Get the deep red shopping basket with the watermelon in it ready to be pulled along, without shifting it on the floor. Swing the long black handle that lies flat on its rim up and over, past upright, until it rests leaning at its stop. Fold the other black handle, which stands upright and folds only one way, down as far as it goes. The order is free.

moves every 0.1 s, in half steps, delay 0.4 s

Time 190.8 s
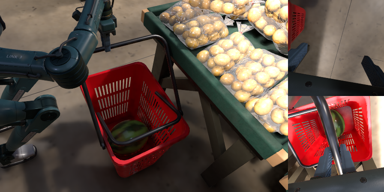C551 R479634412509599489454514588018e463593346 L420607498500600499450501587110e353573526

R511482472
R513482472498500501500
R512482470
R512482470
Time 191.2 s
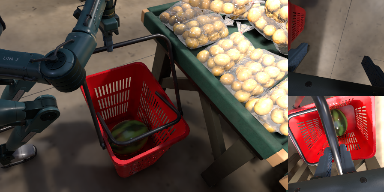C551 R482629407509599489454514588018e462592342 L420607498500600499450501587110e353573526

R512482470
R510484470
R510484470
R512484470498500501500
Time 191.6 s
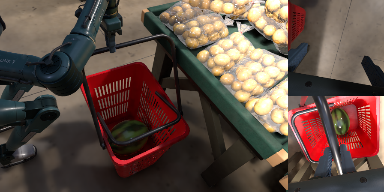C551 R485625401509599489454514588018e461591339 L420607498500600499450501587110e353573526

R511484468
R510488475
hold
R499500496
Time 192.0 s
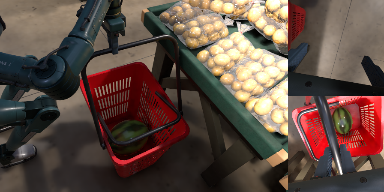C551 R488622396509599489454514588018e460590335 L420607498500600499450501587110e353573526

hold
hold
Re497492499
Re495480498
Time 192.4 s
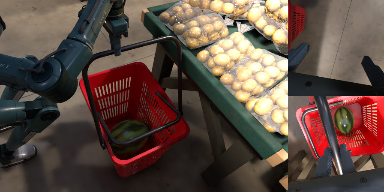C551 R489619392509599489454514588018e459590333 L420607498500600499450501587110e353573526

Re489468493
Re487462494
Re488466496
Re488466496
Re489470498
hold
